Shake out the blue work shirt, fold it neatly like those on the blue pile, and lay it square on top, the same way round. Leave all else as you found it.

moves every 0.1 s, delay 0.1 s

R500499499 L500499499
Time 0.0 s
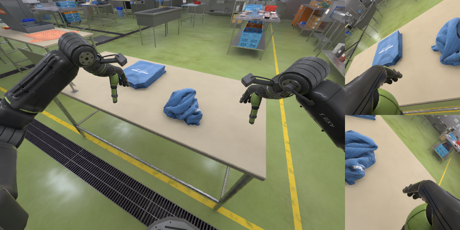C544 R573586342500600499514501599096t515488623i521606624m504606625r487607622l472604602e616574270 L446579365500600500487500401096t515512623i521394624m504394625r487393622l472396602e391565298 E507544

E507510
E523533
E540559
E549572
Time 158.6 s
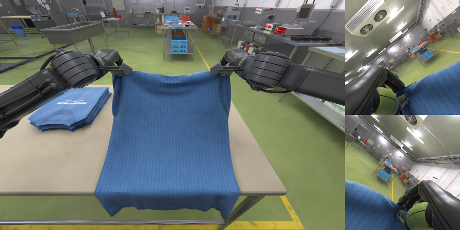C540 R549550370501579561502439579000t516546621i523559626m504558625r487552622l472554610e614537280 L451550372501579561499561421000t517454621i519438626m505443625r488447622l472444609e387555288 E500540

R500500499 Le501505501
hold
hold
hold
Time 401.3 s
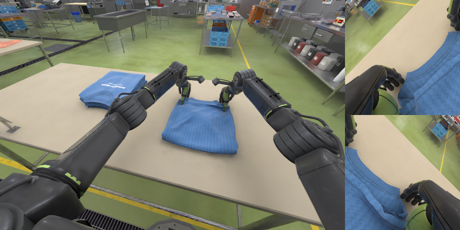C543 R570614389499600491513509599066t515507625i521587625m504588625r488586621l474585610e577565293 L518614403496600491460490409066t515493624i521413625m504411625r488414622l473416610e466567323 E514543

R500502496i500495500m500495500l499502499 L498503496t501479499i500511500m500506500r500504500l499500498
R499502496498500500500t500503500i500495500m500495500r500495500l499502498 L498503496499500501500t502467495i499517499m500509499r500504500l499501498
R500502495t500503500i500495500m500496500 L498504496t503466493i499518498m500511499r500505500l500503498
R500502495t501504500i500495500m500495500r500495500l499496498 L498504497499500500500i500514497m500511498r500508500l500507499
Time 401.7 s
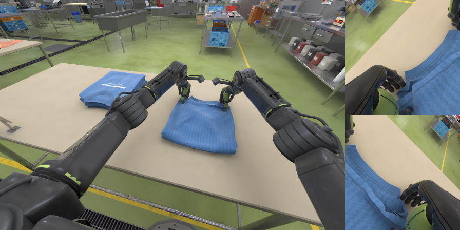C543 R570614388499599489513511599058t514510625i521583625m504582625r488581621l473584610e577565293 L518613402495599489461488409034t516472622i521427625m504420625r488419622l473418609e467566323 E514543

R500502496498501500500i500495500l500497499 L497504497t501491498i500508498m500509499r500511500l500510500
R500502496t500504500i500495500m500495500r500496500l500495500 L498503496499500501500t500499501i500505500m500506500r500510500l500509500
R499503495498500500500t500504500i500495500l500496500 L498503496t499505502i500502500m500501501r500504500l500503500
R500502494t500504500i500495500m500495500r500495500l500494500 L498503496499500501500t499512504i500499501m500499501r500499500l500499500
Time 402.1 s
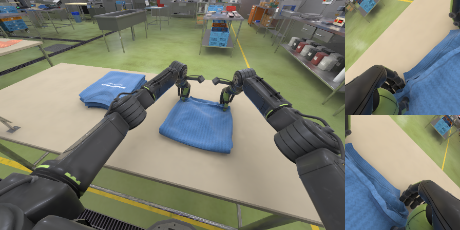C543 R570614387498599488513512598049t515513625i521579625m504576625r488577621l472580609e577565293 L517614401494599488461486409015t516461620i521431624m504430624r488430622l473429609e466567323 E514543

R500502494498500500500t501505500i500495500 L497503496498500501500t499516504i500497501m500498501r500497500l500497500
R500502495498500500500t501505500i500495500 L497503496t499516504i500496501
Rt500505500 Lt499514503
Rt501511498i500495499m500497499r500496500l500496500 Lt500511502i500499500
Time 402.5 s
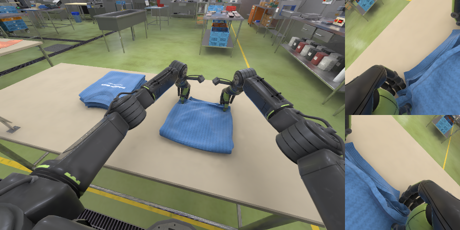C543 R570614385498599486513514598040t515518625i521574625m504573625r488572621l472575609e578565293 L517613400494599486460485409031t515474624i521428625m504429625r488428622l473426609e466567323 E514543

Rt502521495i500490498m500493498r500495500l500495500 Lt500509501
Rt502523494i500489498m500492498r500495500l500495500
Rt501513497i500493499m500495500r500496500l500496500 Lt501504500
Rt500502500i500498500r500496500l500496500 Lt501502500
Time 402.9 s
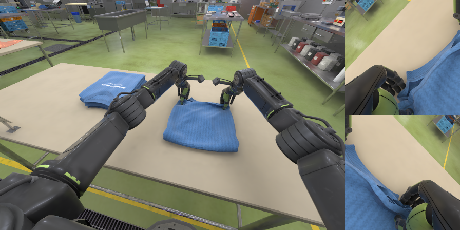C543 R570614385498599486513515598015t516536621i521565624m504566623r488567621l472569609e578565293 L517613400493599486461485409039t514482625i521428625m504428625r488428622l473426609e466567323 E514543

Rt499497502m500498501r500496500l500495500 Lt501500500r500502500l500502500
Rt499496502i500500501r500496500 Lt501493499i500502500m500501500r500505500l500505500
Rt499495502l500497500 Lt501488498i500505499m500502500
Rr500497500l500498500 Lt501485498i500506499
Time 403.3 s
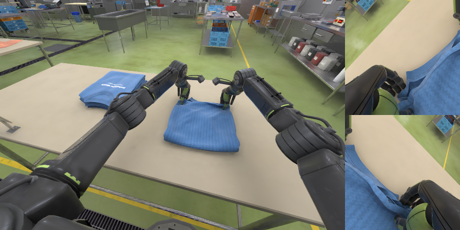C543 R570614385498599486513514598017t516533623i521566625m504564625r488562621l472564609e578565293 L517614400494599486460485409037t515481624i521429625m504429625r488431622l472429609e466567323 E514543

Rm500499500l500498500 L499503498t501489498
Rr500498500 Lm500502500r500502500l500502500
Rt500497501l500499500 Lt501497500r500503500l500503500
Lt500500501i500500501
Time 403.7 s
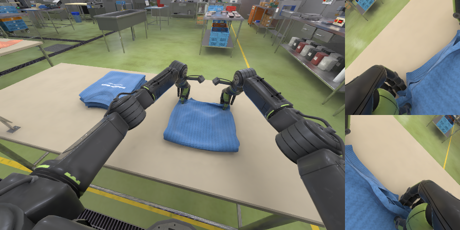C543 R570614385498599486513514598018t515532623i521565625m504564625r488560621l472562609e578565293 L517614400493599486461484409025t515472623i521433624m504431625r488434622l472432609e466567323 E514543

Rl500499500 Lt500501501l500502500
Lr500501500
Lm500501500r500502500l500502500
hold
Rt500497500r500501500l500501500 L498503498r500501500l500501500
R500502497499500500500t500497500i500501500m500501500r500504500l500504500 L498503497t500501501i500499500r500495500l500495500
R499501496t500496501i500502500m500503500r500507500l500508500 L498503497499500500500
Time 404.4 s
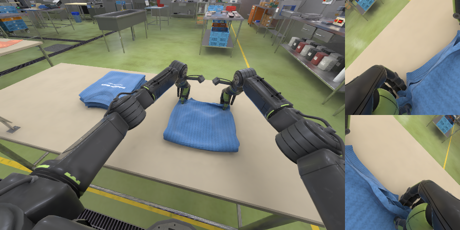C543 R570614385498599486513514598019t515530623i521565625m504564625r488560621l472561609e578565293 L517613400493599486461484409025t515473624i521433625m504433625r488437622l472435609e465567323 E514543

R499500495499500500500t500498501i500500501m500502500r500505500l500506500 L498502497i500502500r500498500l500498500
Rt500501500i500499500m500499500r500497500l500498500 L498502496t501498500i500503499r500504500l500504500
R500501496499500500500t500506499i500496499m500497500 L498502496t501490498i500507499m500503500r500505500l500505500
R499501496t501513497i500492498m500495499l500495500 L498502496499500501500t502481494i500511497m500505499r500504500l500504500
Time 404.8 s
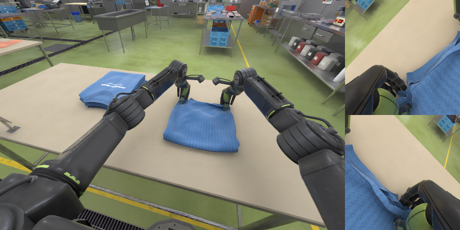C543 R570614384498599484513516598022t515529624i521566626m504566625r488565621l472567609e579565292 L516613399493599485461484410024t515472624i521434625m504433625r488434622l472433609e464568323 E514543

R499500496499500500500t502518494i500490497m500494498 L498502496t503474491i500514496m500507498
R500500496t503524490i499487496m500492497r500499500l500498500 L499502496t503475489i499514495m500507497r500502500l500502500
R500500496t503521491i499488496m500493498r500498500l501498500 L498502496t503479491i499513495m500507498r500503500l500503500
R500500496t502520491i499488496m500493498 L498502496i499514495
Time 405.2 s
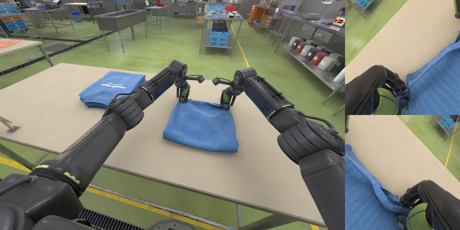C543 R569614383498599483513517598007t516539621i521560624m504561624r488560621l472562609e579566292 L516613398493598484461483410006t516459621i521439624m504438624r488439622l472437609e463568324 E514543

R500500496t503521491i500487496m500493498r500498500l500498500e504498499 L498502496t503481491r500502500
R500500496i500486495m500492497r500498500l500498500 L498502496t503480491i500515495m500506498r500502500l500502500
R500500496t503522490m500491497r500498500l500498500 L497502496i500516495m500507498r500502500
R500501496i499485495m501490497r500498500l500498500 L497502496r500502500l500502500
